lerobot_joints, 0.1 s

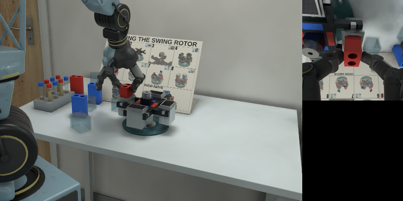R joints 23 1 37 130 6 27 -100, 574 143 138, 36 15 -92, -33 94 2, 26, tips 0 -27 175, 30 97 176, 0 23 178, -30 108 170. Torso joints 321. Base. Camera -213 -663 514, 70 61 -36, 67 -74 3
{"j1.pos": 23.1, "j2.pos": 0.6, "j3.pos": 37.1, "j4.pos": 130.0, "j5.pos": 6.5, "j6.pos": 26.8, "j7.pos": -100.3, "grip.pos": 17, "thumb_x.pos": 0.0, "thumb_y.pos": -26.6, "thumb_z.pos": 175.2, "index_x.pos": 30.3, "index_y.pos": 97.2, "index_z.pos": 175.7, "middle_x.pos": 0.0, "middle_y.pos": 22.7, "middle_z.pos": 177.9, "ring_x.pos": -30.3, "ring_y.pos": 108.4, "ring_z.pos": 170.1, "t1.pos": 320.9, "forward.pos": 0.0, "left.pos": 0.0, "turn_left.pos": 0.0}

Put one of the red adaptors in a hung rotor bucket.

{"j1.pos": 23.0, "j2.pos": 1.1, "j3.pos": 37.0, "j4.pos": 130.5, "j5.pos": 6.0, "j6.pos": 25.9, "j7.pos": -100.0, "grip.pos": 8, "thumb_x.pos": 0.0, "thumb_y.pos": -19.6, "thumb_z.pos": 173.2, "index_x.pos": 30.3, "index_y.pos": 96.9, "index_z.pos": 175.9, "middle_x.pos": 0.0, "middle_y.pos": 12.0, "middle_z.pos": 174.6, "ring_x.pos": -30.3, "ring_y.pos": 108.5, "ring_z.pos": 170.2, "t1.pos": 320.9, "forward.pos": 0.0, "left.pos": 0.0, "turn_left.pos": 0.0}
